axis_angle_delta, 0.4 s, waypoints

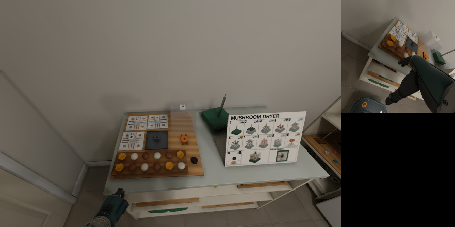R 230 211 133, 0 0 -100, 100 0 0, 96, tips 15 -12 123, 23 106 124, 6 106 125, -10 40 71, -21 38 66. Base. Head 2 43. Camera 134 3 734, 73 3 -68, 4 -100 0

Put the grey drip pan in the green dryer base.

position: 1.0 -0.2 -0.1; gripper: 8.3; thumb: 0.0 1.1 0.1; index: 0.0 -1.4 0.1; middle: 0.0 -1.2 0.0; ring: 0.0 0.0 -0.5; little: 0.0 0.1 -0.6
